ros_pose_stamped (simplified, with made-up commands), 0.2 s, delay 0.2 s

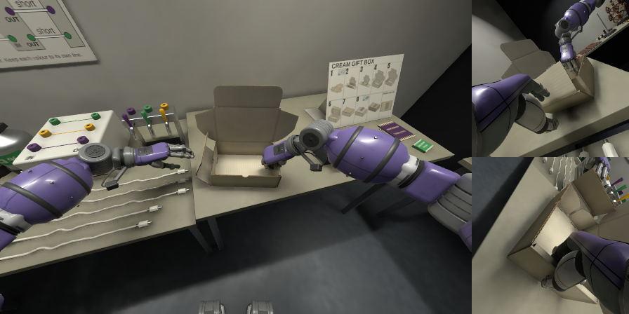R 520 -147 36, 27 -18 -94, 10 98 -16, 3, tips 14 34 126, 23 52 121, 7 53 120, -11 43 53. L 501 206 71, 24 -44 -86, -34 80 -50, 53, tips 15 -39 124, 21 -107 124, 4 -107 126, -15 -74 124. Base. Head 0 50. Camera 155 0 523, 65 0 -76, 0 -100 0
right_pose: {position: {x: 0.5204, y: -0.1472, z: 0.0358}, orientation: {x: 0.038, y: 0.985, z: -0.087, w: 0.141}}
right_gripper: {position: 0.0030}
right_thumb: {thumb_x: 0.0144, thumb_y: 0.0344, thumb_z: 0.1258}
right_index: {index_x: 0.0226, index_y: 0.0518, index_z: 0.1214}
right_middle: {middle_x: 0.0067, middle_y: 0.0530, middle_z: 0.1203}
right_ring: {ring_x: -0.0105, ring_y: 0.0429, ring_z: 0.0532}
left_pose: {position: {x: 0.5011, y: 0.2060, z: 0.0715}, orientation: {x: -0.199, y: 0.944, z: -0.250, w: 0.076}}
left_gripper: {position: 0.0528}
left_thumb: {thumb_x: 0.0153, thumb_y: -0.0390, thumb_z: 0.1242}
left_index: {index_x: 0.0210, index_y: -0.1069, index_z: 0.1237}
left_middle: {middle_x: 0.0040, middle_y: -0.1066, middle_z: 0.1256}
left_ring: {ring_x: -0.0148, ring_y: -0.0742, ring_z: 0.1236}
base: {forward: 0.0000, left: 0.0000, turn_left: 0.000}
head: {pan: -0.001, tilt: 0.871}

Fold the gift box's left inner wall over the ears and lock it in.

right_pose: {position: {x: 0.5201, y: -0.1479, z: 0.0197}, orientation: {x: 0.039, y: 0.987, z: -0.089, w: 0.130}}
right_gripper: {position: 0.0000}
right_thumb: {thumb_x: 0.0213, thumb_y: 0.0836, thumb_z: 0.0984}
right_index: {index_x: 0.0206, index_y: 0.0436, index_z: 0.1176}
right_middle: {middle_x: 0.0051, middle_y: 0.0437, middle_z: 0.1169}
right_ring: {ring_x: -0.0103, ring_y: 0.0434, ring_z: 0.0567}
left_pose: {position: {x: 0.5053, y: 0.1969, z: 0.0698}, orientation: {x: -0.177, y: 0.945, z: -0.261, w: 0.087}}
left_thumb: {thumb_x: 0.0153, thumb_y: -0.0389, thumb_z: 0.1242}
left_index: {index_x: 0.0208, index_y: -0.1064, index_z: 0.1244}
left_middle: {middle_x: 0.0041, middle_y: -0.1069, middle_z: 0.1256}
left_ring: {ring_x: -0.0117, ring_y: -0.0473, ring_z: 0.1132}
head: {pan: 0.001, tilt: 0.870}
